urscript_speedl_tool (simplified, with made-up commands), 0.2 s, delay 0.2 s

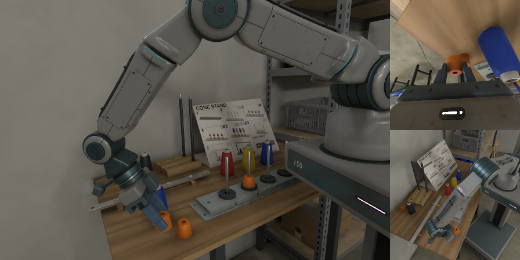R -93 325 459, 51 86 0, 1 0 100, 36. Base. Camera 392, -1 23 97, 100 5 0

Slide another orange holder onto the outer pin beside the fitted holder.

speedl(in_tool([-0.044, 0.036, -0.012, 0.00, 0.00, 0.00]), a=5)
rq_move(254)
set_base([0.000, 0.000, 0.00])
